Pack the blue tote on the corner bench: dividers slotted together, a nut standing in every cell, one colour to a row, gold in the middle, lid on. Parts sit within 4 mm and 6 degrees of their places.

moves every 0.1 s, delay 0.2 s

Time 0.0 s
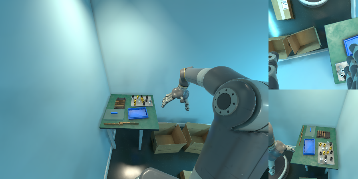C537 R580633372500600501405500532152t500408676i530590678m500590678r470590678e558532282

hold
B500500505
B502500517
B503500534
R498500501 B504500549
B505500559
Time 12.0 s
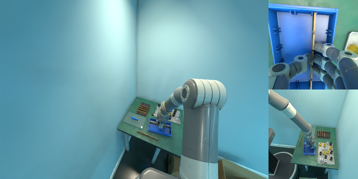C537 R561697371503599510527490596000t500487676i530508678m500508678r470508678e553547308

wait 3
Rt500507497i500496498m500496498r500496498
Rt500499500i500499500m500499500r500499500
R500499501t500498500i500502500m500502500r500502500
Rt500498500i500503500m500503500r500503500
R500500500t500497500i500504500m500504500r500504500
hold
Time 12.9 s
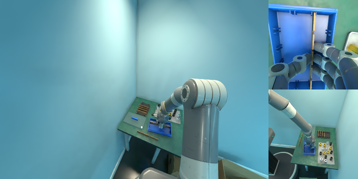C537 R561696371502599510527490596001t500485676i530509678m500509678r470509678e553547308

hold
Rt500501500i500503500m500503500r500503500
Rt500501500i500502500m500502500r500502500
hold
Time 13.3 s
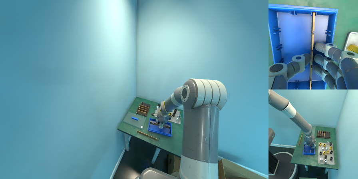C537 R561696371502599510527490596007t500482676i530513678m500513678r470513678e553547307

hold
hold
R500490500t500498500i500502500m500502500r500502500
R499480499
R490476492500501500500
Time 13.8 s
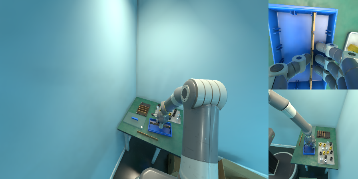C537 R561696371502599510527490596007t500483676i530514678m500514678r470514678e553547307

R479476484500502500500
R468481476500503500500
R461489470499504500500
R460497469499505500500
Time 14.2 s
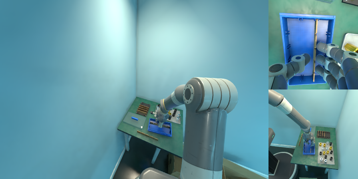C537 R556687367503599510528490595011t500482676i530516678m500516678r470516678e550541299

R463502472499504500500
R467505476499504500500
R470507480499503500500
R475509483499502500500
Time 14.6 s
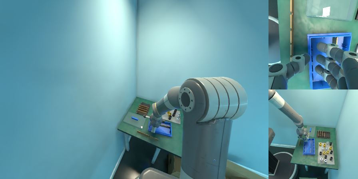C537 R539684354503599510535490593011t500481676i530516678m500516678r470516678e541536290

R482511487499502500500
R489511492
R495510496500501501500
R499506499
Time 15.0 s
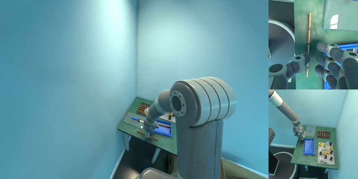C537 R528688347504600508539491592011t500481676i530516678m500516678r470516678e534536290

R500502500
hold
hold
R500507500
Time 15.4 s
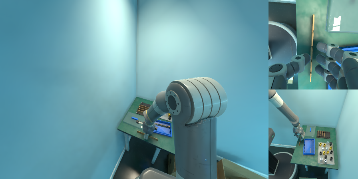C537 R526691346504600508539491591011t500481676i530516678m500516678r470516678e533537291

R501514499
R501514499
R500511499
R500506499
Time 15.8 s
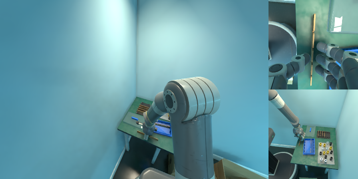C537 R527695345504600508539491592011t500481676i530516678m500516678r470516678e533538294

hold
hold
Rt500505500i500495500m500495500r500495500
Rt500506500i500494500m500494500r500494500
Ri500494500m500494500r500494500
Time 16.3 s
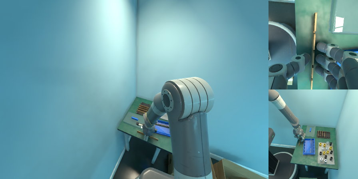C537 R527697345504600508539491591011t500481676i530516678m500516678r470516678e532540296

Rt500506500i500494500m500494500r500494500
R500498500t500501499i500499499m500499499r500499499
R501489500t500506497i500497498m500497498r500497498
R503478501t500511494i500495497m500495497r500495497
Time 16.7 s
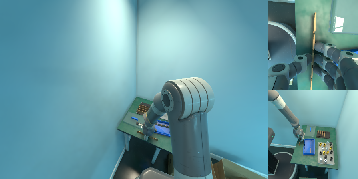C537 R527697345504600508539491591001t500486676i530510679m500510679r470510679e532540296

R509469503500499499500t500514493i500493497m500493497r500493497
R518466508500497499500
R531474515500496500500
R542485521500495500500
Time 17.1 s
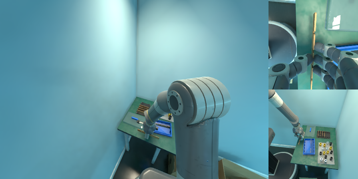C537 R529688346504600509539490592000t500488675i530510678m500510678r470509678e535536289

R544496522500495500500
R539502520501496499500
R532507516501497499500
R526509513501497500500
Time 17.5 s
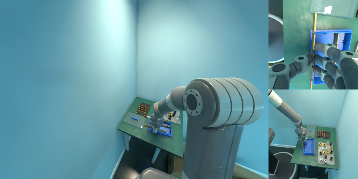C537 R545681354503600509532490594000t500488675i530510678m500509678r470509678e543534287

R518511509501498500500
R511510505501498499500
R505506501500499499500
hold
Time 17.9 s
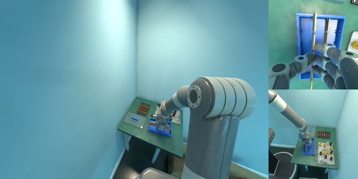C537 R556685360503599510528489595000t500488675i530510678m500509678r470509678e549537293

hold
hold
hold
R500501501501500500500
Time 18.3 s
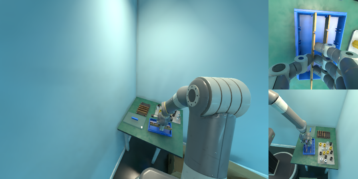C537 R558686360504599510527489596000t500488675i530510678m500509678r470509678e550538295

R500503501
R500504500
R500505500
R500505500
